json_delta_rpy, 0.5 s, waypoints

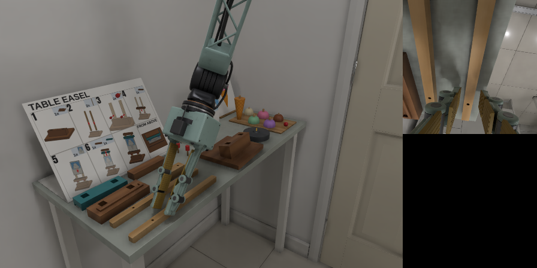R 714 115 44, -2 57 -82, -100 -2 1, 35. Camera 254 526 486, 59 -71 -39, -78 -63 -2

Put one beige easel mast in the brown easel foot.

{"arm": {"position": {"x": -0.1, "y": 3.6, "z": -12.4}, "rotation": {"roll": -0.1, "pitch": -0.3, "yaw": -0.1}}}
